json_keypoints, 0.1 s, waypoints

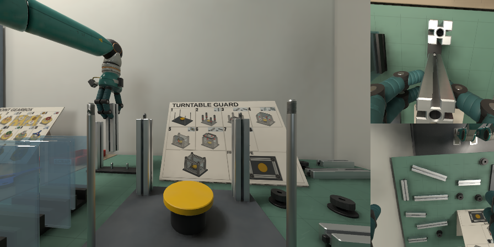R 305 -433 429, 0 0 -100, 0 100 0, 126, tips 0 -75 146, 12 74 147, -12 74 147. L 614 321 208, 0 0 -100, 100 0 0, 17, tips 0 17 144, 12 -17 146, -12 -17 145. Base. Head 6 0. Camera 191 9 177, 100 10 0, 10 -100 0
{"right": {"points": [305.0, -433.0, 549.2, 305.0, -506.1, 429.2, 305.0, -360.0, 429.2], "thumb": [0.0, -74.9, 145.6], "index": [11.5, 73.6, 146.7], "middle": [-11.5, 73.6, 146.7]}, "left": {"points": [614.4, 320.9, 327.5, 632.7, 321.0, 207.5, 596.0, 320.8, 207.5], "thumb": [0.0, 16.6, 144.0], "index": [11.5, -17.1, 145.7], "middle": [-11.5, -17.3, 145.5]}, "base": [0.0, 0.0, 0.000], "head": [0.097, 0.002]}

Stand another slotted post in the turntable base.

{"right": {"points": [304.6, -433.2, 549.2, 304.7, -506.2, 429.1, 304.8, -360.1, 429.2]}, "left": {"points": [597.0, 302.5, 385.2, 608.4, 302.6, 265.3, 586.2, 302.6, 265.2], "thumb": [0.0, -4.9, 134.0], "index": [11.5, -0.1, 139.1], "middle": [-11.5, -0.6, 138.6]}, "base": [0.0, 0.0, -0.001], "head": [0.085, 0.005]}
